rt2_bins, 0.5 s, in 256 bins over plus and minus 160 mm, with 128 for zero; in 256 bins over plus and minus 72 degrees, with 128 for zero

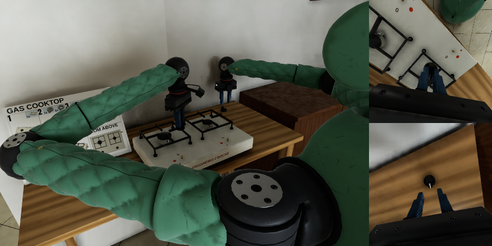R 957 -205 866, 0 0 -100, -3 -100 0, 34. L 630 181 975, 1 0 -100, -62 79 -1, 11. Camera -139 432 1408, 83 -29 -47, -35 -93 -5

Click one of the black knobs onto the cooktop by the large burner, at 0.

0 128 128 128 128 128 128 177 72 146 98 128 128 88 255
